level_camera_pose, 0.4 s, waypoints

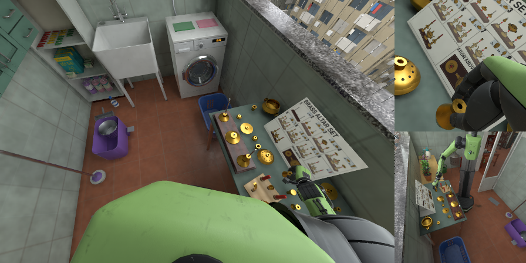R 510 749 138, 8 99 9, 62 -12 77, 13, tips 15 33 124, 24 62 125, 5 60 125, -10 43 56. Base. Camera 884, 0 88 48, 100 0 0
R627687284508599509562488577013t500500500i500500500m500500500r500500500 B500500500

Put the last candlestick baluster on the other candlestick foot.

R606665309510599510562486578000t502517495i498490497m500492496
